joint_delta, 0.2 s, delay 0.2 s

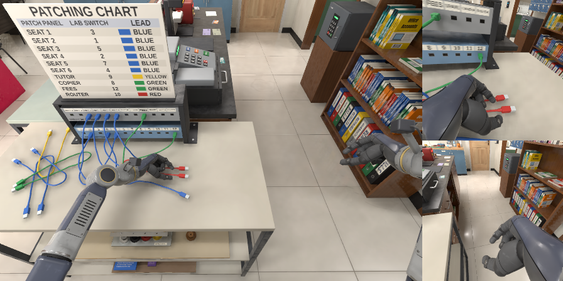R joints 76 35 -40 113 47 -90 32, 458 -371 1058, 28 45 -85, 85 -53 0, 15, tips 15 25 124, 15 68 125, 6 43 74, -10 40 66, -22 39 59. L joints 64 30 -74 79 71 -47 4, 539 152 862, 0 -71 -71, -100 0 0, 15, tips 15 -26 125, 15 -68 126, 6 -44 75, -10 -40 66, -22 -39 59. Torso joints 633. Base. Head 0 47. Camera 113 0 1494, 68 0 -73, 0 -100 0

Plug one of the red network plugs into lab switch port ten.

R500500500499500500500500t500500500i500499500m500500500r500500500l500500500 L470512503475527504475498t501498500i500502500m500499500l500500500 B500500500 E499500
